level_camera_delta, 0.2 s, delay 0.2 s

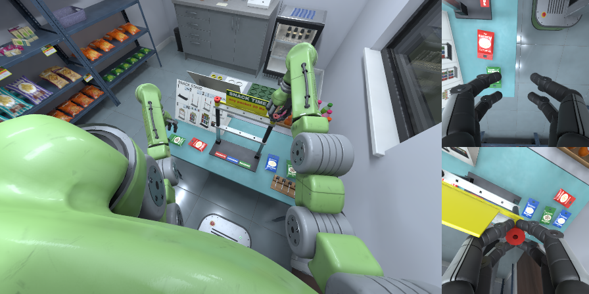R 247 503 460, 0 100 0, 100 0 5, 1, tips 19 -8 145, 18 9 146, -18 8 145, -18 -7 146. L -275 630 456, 0 100 0, -40 0 -92, 45, tips 18 31 146, 18 -30 146, -18 -30 146, -18 30 146. Base. Camera 918, 0 86 51, 100 0 0

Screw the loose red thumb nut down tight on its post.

R500498500500500500509t499492501i500506500m500506501r500493500 L500500500500500500499t500500500i500500500m500500500r500499500 B500500500
